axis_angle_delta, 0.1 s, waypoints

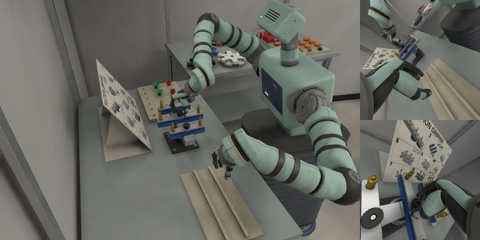R 510 9 131, 0 0 -100, 70 -71 0, 33, tips 13 16 105, 18 62 106, 3 62 105. L 442 357 139, 1 0 -100, -13 99 0, 36, tips 13 -15 104, 18 -64 105, 3 -63 105. Base. Camera 656 911 750, -13 -80 -58, -98 18 -3

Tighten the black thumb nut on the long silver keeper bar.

right position: 0.1 -0.1 0.0; rotation: 0.00 0.00 1.00 14.0; thumb: -0.1 -0.1 0.0; index: 0.0 0.0 0.0; middle: 0.0 0.0 0.0
left position: 0.0 -0.1 0.0; rotation: 1.00 -0.02 -0.03 0.1; gripper: 3.5; thumb: 0.0 0.0 0.0
base: 0.0 -0.1 0.0
